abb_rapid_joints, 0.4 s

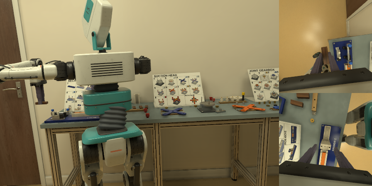R joints 89 5 -82 100 -89 100 23, 353 42 158, 0 -2 -100, -95 31 -1, 76. L joints 80 93 -70 126 -84 98 -74, 312 404 168, 0 1 -100, 95 -31 0, 24. Torso joints 371. Base. Camera -1137 151 434, 94 -28 -18, -30 -95 -5
T_ROB_R: MoveAbsJ [88.8,5.2,-81.5,100.3,-89.4,99.8,23.2], vmax, fine, tool0;
T_ROB_R: g_MoveTo 75.5;
T_ROB_L: MoveAbsJ [80.1,92.9,-69.6,126.4,-83.7,98.2,-73.9], vmax, fine, tool0;
T_ROB_L: g_MoveTo 23.9;
Set_torso [371.4];
Set_base [0.0,0.0,0.0];

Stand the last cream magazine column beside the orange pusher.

T_ROB_R: MoveAbsJ [91.2,11.9,-83.0,101.4,-87.1,99.8,8.8], vmax, fine, tool0;
T_ROB_L: MoveAbsJ [79.9,92.9,-70.2,126.4,-84.2,97.6,-74.0], vmax, fine, tool0;
T_ROB_L: g_MoveTo 0.0;
Set_torso [374.7];
